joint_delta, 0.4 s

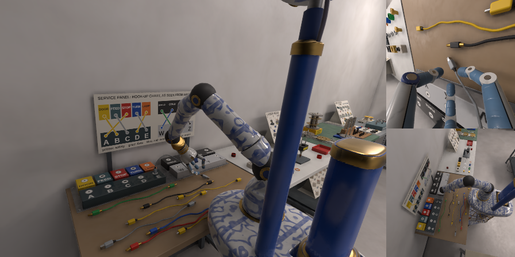R joints -30 45 -22 101 -22 56 -27, 484 -43 71, -15 -60 -79, 53 62 -58, 31, tips 0 -24 146, 21 12 147, -20 12 147. Torso joints 577. Base. Camera -284 596 611, 76 -58 -30, -59 -81 6

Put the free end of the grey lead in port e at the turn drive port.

R515517487549476411515501t500500500i501500500m500500500 B500500500
